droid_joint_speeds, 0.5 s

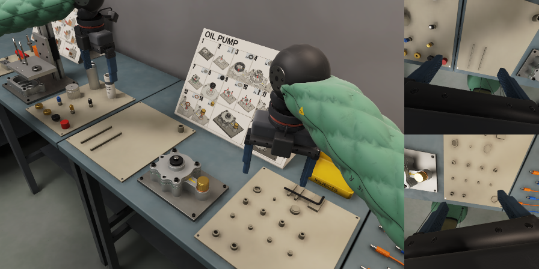R joints 97 52 -77 114 -78 104 42, 676 -222 971, 0 1 -100, 39 -92 -1, 98. L joints 101 62 -81 110 101 -106 50, 699 360 982, -1 0 -100, 0 -100 0, 110. Torso joints 445. Base. Camera 251 -380 1388, 62 50 -61, 64 -77 3

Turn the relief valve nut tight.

[0.08, 0.08, -0.09, -0.01, 0.02, -0.03, -0.01, 0.07, -0.01, 0.00, -0.01, 0.00, -0.01, 0.01, 0.00, 0.00, 0.008, 0.000, 0.000, 0.000]
